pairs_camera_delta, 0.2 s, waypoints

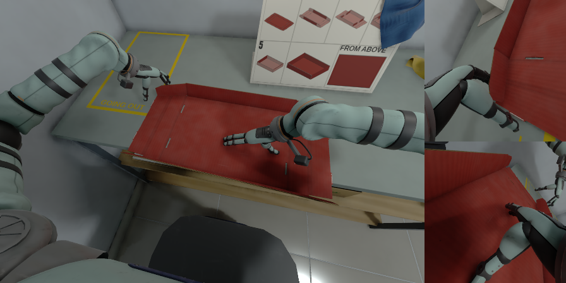R 123 24 502, 6 45 89, -97 -19 16, 81, tips 13 -32 88, 22 122 80, 1 127 88. L -194 -177 577, -2 52 85, -72 58 -37, 81, tips 13 10 103, 18 -88 105, 3 -90 105. Base. Head 12 48. Camera 1237, -5 -46 -89

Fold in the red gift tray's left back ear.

R: position x=+2 y=+6 z=+10 rotation rx=-0.6 ry=+0.2 rz=-0.1 grip=-1 thumb thumb_x=+0 thumb_y=+1 thumb_z=+1 index index_x=+0 index_y=+1 index_z=+0 middle middle_x=+2 middle_y=-12 middle_z=+11 | L: position x=-3 y=+12 z=-9 rotation rx=+0.6 ry=+2.0 rz=+2.0 thumb thumb_x=+0 thumb_y=+0 thumb_z=+0 index index_x=+0 index_y=-1 index_z=-1 middle middle_x=+0 middle_y=+0 middle_z=+0 | base forward=+0 left=+0 turn_left=+0.0 | head pan=-0.2 tilt=+0.0
